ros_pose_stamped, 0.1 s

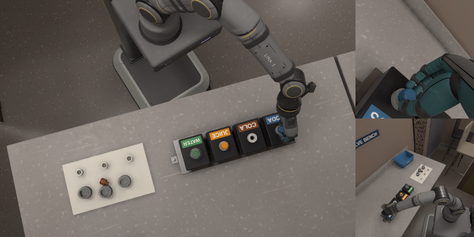R 577 136 89, 0 -1 -100, 93 -36 0, 19, tips 12 22 105, 18 53 105, 3 53 106. Base. Camera 484 -203 1094, -11 8 -99, 54 84 0
pose: {position: {x: 0.5770, y: 0.1359, z: 0.0889}, orientation: {x: 0.825, y: 0.565, z: 0.000, w: 0.003}}
gripper: {position: 0.0186}
thumb: {thumb_x: 0.0119, thumb_y: 0.0219, thumb_z: 0.1048}
index: {index_x: 0.0177, index_y: 0.0532, index_z: 0.1053}
middle: {middle_x: 0.0029, middle_y: 0.0531, middle_z: 0.1059}
base: {forward: 0.0000, left: 0.0000, turn_left: 0.000}

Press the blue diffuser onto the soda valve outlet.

pose: {position: {x: 0.5764, y: 0.1358, z: 0.0974}, orientation: {x: 0.825, y: 0.565, z: -0.001, w: 0.003}}
gripper: {position: 0.0298}
thumb: {thumb_x: 0.0129, thumb_y: 0.0149, thumb_z: 0.1038}
index: {index_x: 0.0177, index_y: 0.0612, index_z: 0.1053}
middle: {middle_x: 0.0029, middle_y: 0.0621, middle_z: 0.1049}
base: {forward: 0.0003, left: 0.0000, turn_left: 0.000}
